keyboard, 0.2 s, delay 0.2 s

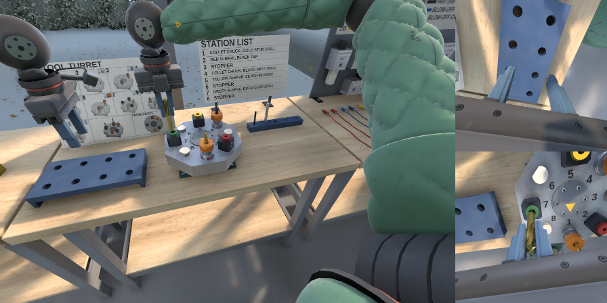R -174 268 486, 0 100 0, 94 0 33, 13. L -383 285 388, 0 100 1, 26 1 -97, 51. Base. Camera 459, 0 65 76, 100 0 0

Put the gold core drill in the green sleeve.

R> d1 x13
